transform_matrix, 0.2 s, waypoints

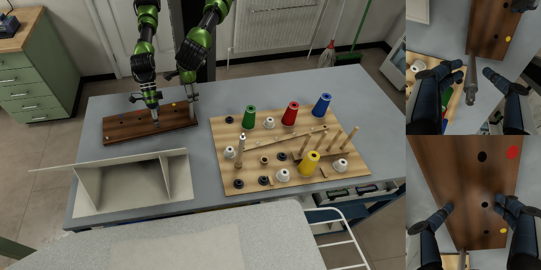R 485 -284 38, 0 0 -100, -100 -1 0, 73, tips 0 -45 145, 12 45 146, -12 46 146. L 523 -134 167, -1 0 -100, -99 -13 1, 35, tips 0 25 145, 12 -27 146, -12 -25 146. Base. Camera 1207 -209 813, -59 10 -80, 22 98 -4
right matrix: 0.006 -1.000 -0.003 0.485 -1.000 -0.006 -0.001 -0.284 0.001 0.003 -1.000 0.038; gripper: 0.073; thumb: 0.000 -0.045 0.145; index: 0.012 0.045 0.146; middle: -0.012 0.046 0.146
left matrix: 0.126 -0.992 -0.005 0.523 -0.992 -0.126 0.002 -0.134 -0.002 0.005 -1.000 0.167; gripper: 0.035; thumb: 0.000 0.025 0.145; index: 0.012 -0.027 0.146; middle: -0.012 -0.025 0.146
base: 0.000 0.000 0.000

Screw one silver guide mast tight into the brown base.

right matrix: 0.005 -1.000 -0.001 0.483 -1.000 -0.005 -0.002 -0.284 0.002 0.001 -1.000 0.032; thumb: 0.000 -0.045 0.146; index: 0.012 0.044 0.146; middle: -0.012 0.044 0.146
left matrix: 0.174 -0.985 -0.006 0.523 -0.985 -0.174 0.002 -0.135 -0.003 0.006 -1.000 0.167; gripper: 0.036; thumb: 0.000 0.027 0.145; middle: -0.012 -0.027 0.146
